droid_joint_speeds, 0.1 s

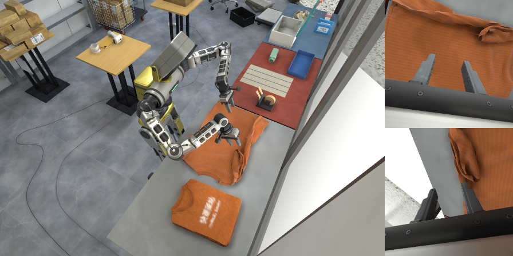R joints 72 29 -62 96 -127 90 148, 561 -107 245, 49 9 -87, -87 4 -49, 44. L joints 105 46 -100 123 -106 77 80, 445 141 250, 44 -4 -90, -1 -100 5, 49. Torso joints 434. Base. Camera 657 -901 1391, -26 55 -80, 90 43 1

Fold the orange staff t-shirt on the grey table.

[0.14, -0.12, 0.00, -0.05, 0.16, 0.13, -0.21, 0.60, 0.04, 0.37, 0.03, -0.22, -0.04, -0.07, -0.55, 0.55, 0.000, 0.000, 0.000, 0.00]
